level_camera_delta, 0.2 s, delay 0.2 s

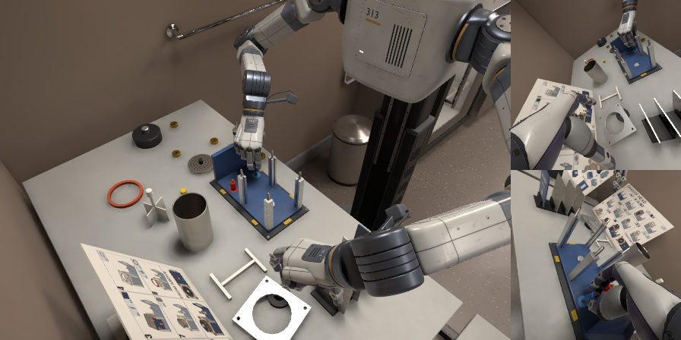R -24 729 744, -1 100 -5, -19 -5 -98, 8, tips 15 33 124, 24 56 125, 6 57 125, -10 43 56, -22 42 51. L 72 594 308, 0 100 0, 79 0 -61, 96, tips 15 12 123, 23 -106 124, 6 -106 125, -10 -41 66, -21 -39 60. Base. Camera 1678, -2 71 70, 100 3 0

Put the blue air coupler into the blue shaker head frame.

R500503501498500503492t501511496i499495498m500495498r500499500l501499501 L500500500t500500500i499500500m500500500r500500500l500500500
